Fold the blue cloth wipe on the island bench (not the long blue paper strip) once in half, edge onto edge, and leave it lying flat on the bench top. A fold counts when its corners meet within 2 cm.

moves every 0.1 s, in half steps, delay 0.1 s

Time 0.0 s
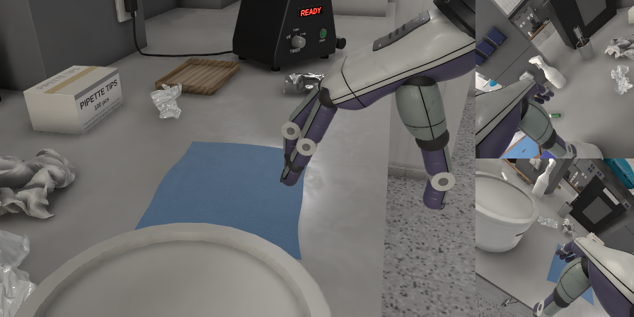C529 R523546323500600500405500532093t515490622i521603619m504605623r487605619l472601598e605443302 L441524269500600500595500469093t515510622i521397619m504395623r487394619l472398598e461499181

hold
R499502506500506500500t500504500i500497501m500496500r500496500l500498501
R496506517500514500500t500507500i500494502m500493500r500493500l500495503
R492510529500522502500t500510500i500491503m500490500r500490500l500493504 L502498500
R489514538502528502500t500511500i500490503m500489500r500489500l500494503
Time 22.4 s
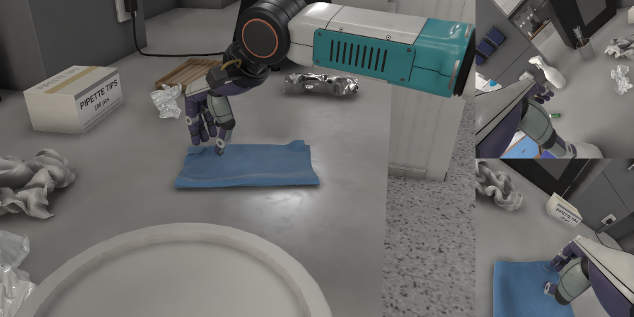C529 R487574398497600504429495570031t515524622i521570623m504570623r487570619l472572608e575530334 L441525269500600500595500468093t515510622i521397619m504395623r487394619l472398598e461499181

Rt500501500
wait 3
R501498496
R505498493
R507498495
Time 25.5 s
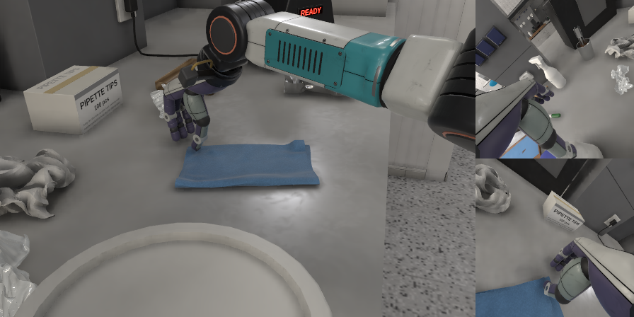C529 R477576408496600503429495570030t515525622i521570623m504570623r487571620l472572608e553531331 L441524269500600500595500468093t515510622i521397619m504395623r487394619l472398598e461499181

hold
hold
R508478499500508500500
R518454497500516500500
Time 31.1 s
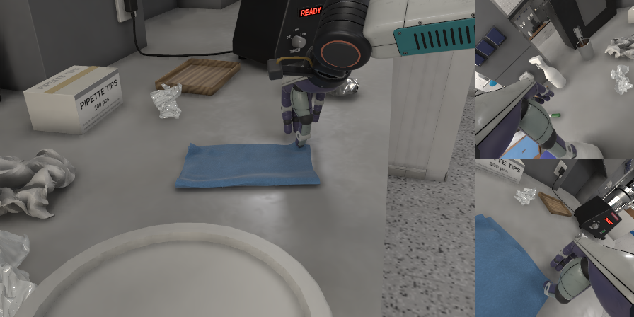C529 R521572409498600505475495597030t515525622i521570623m504570623r487571620l472572608e594509335 L441525269500600500595500469093t515510622i521397619m504395623r487394619l472398598e461499181

R432444478500466500500 L504498499
R413462474500462500500t500501500
R405478471500462500500 L500500500
R401492470500462500500
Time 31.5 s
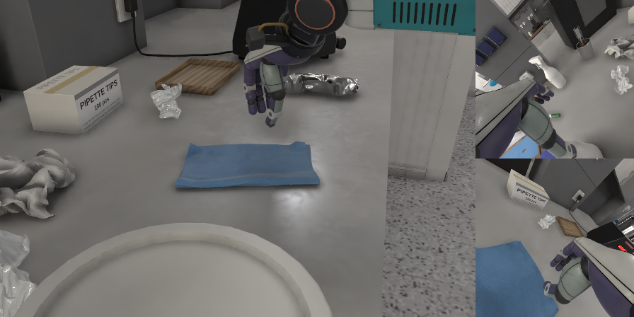C529 R503564403498600504449495586030t515525622i521570623m504570623r487571620l472572608e587518336 L441524269500600500595500468093t515510622i521397619m504395623r487394619l472398598e461499181

R403500470502464500500e431546498
R417506474502470502500
R439506481500476502500
R468504488500486500500
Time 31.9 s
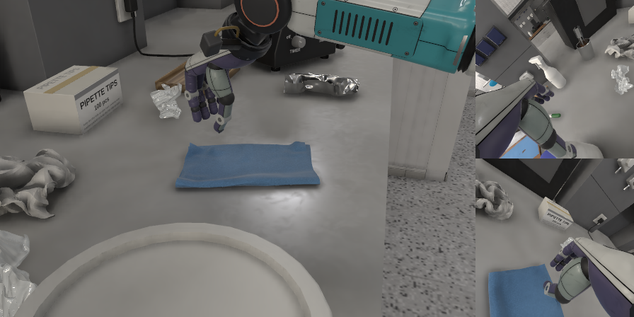C529 R485564397496600504430495572030t515525622i521570623m504570623r487571620l472572608e573527335 L441524269500600500595500468093t515510622i521397619m504395623r487394619l472398598e461499181

hold
hold
R502500500 L502498500
hold
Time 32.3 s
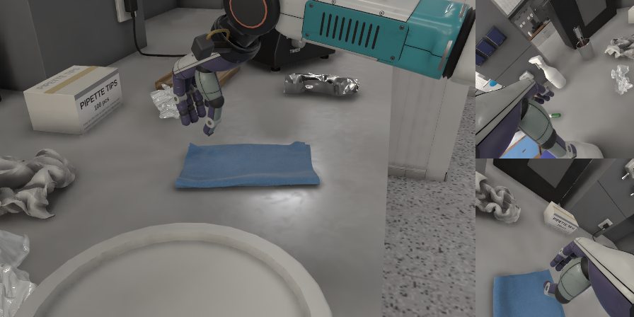C529 R483565397497600504429495570030t515525622i521570623m504570623r487571620l472572608e572527335 L441524269500600500595500468093t515510622i521397619m504395623r487394619l472398598e461499181

hold
R503516495
R507534493
R505542495
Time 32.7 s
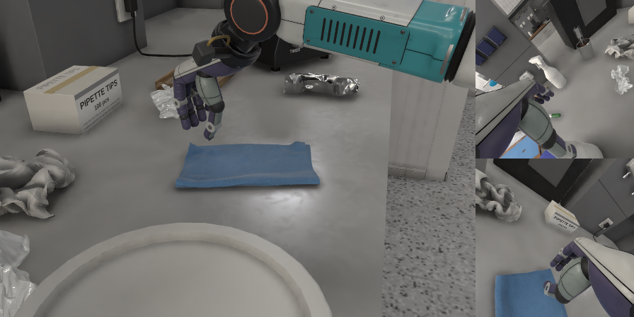C529 R484569396497600504429495570030t515525622i521570623m504570623r487571620l472572608e573528335 L441524269500600500595500469093t515510622i521397619m504395623r487394619l472398598e461499181

R504540497
R498532502
R495520507
R486508516
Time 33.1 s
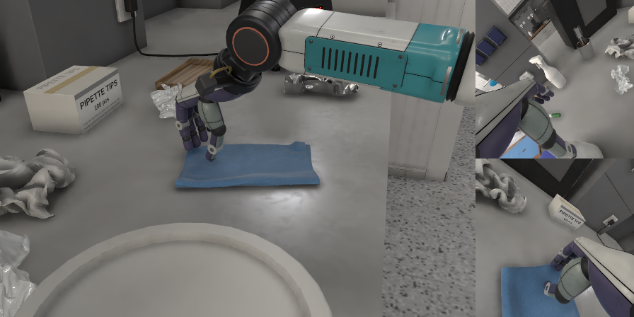C529 R483576397496600504429495570030t515525622i521570623m504570623r487571620l472572608e572531334 L441524269500600500595500469093t515510622i521397619m504395623r487394619l472398598e461499181

R481504523
R479500525 L500500500
R479498525
R477498526
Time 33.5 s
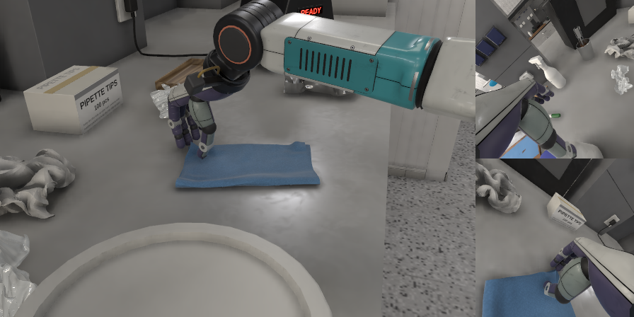C529 R479576402497600503429495570030t515525622i521570623m504570623r487571620l472572608e562532333 L441524269500600500595500468093t515510622i521397619m504395623r487394619l472398598e461499181

R479500523
R486504512
R494508503
hold
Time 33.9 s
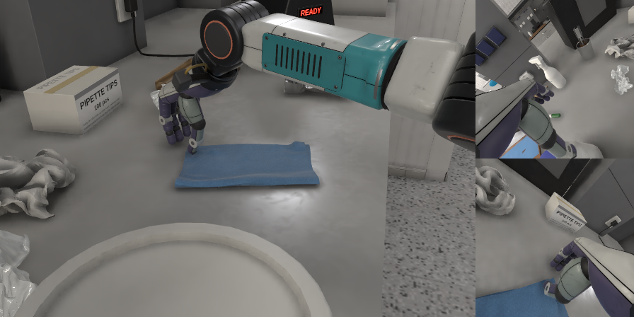C529 R476577405496600504429495570030t514525622i521570623m504570623r487571620l472572608e555532331 L441524269500600500595500468093t515510622i521397619m504395623r487394619l472398598e461499181

R502506500t501500500
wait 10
Rt501499500
Rt502499500
Rt502499501
hold
R500500500
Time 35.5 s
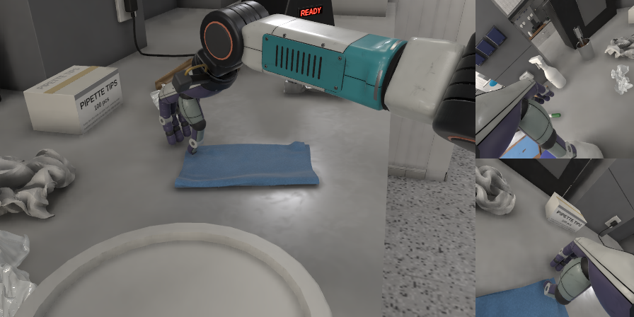C529 R476577405497600504429495570030t515525622i521570623m504570623r487571620l472572608e555532331 L441524269500600500595500469093t515510622i521397619m504395623r487394619l472398598e461499181

R502482498500502500500
R505458495500506502500
R514434488500508502500t499500500
R523422478500510500500
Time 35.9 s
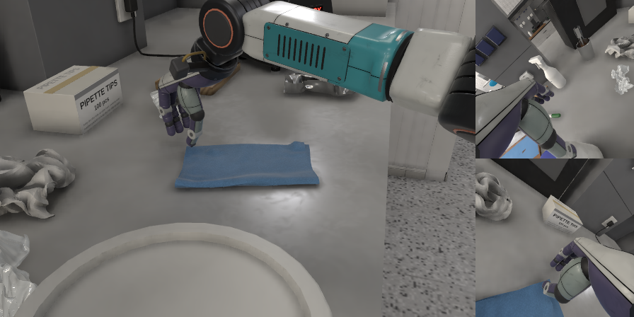C529 R477569404496600504432495573031t516524623i521570623m504570623r487571620l472572608e559530333 L441525269500600500595500468093t515510622i521397619m504395623r487394619l472398598e461499181

R536424469500512500500 L502498500
R543436459500510500500
R548448453498510500500 L498500498
R551456448498510500500
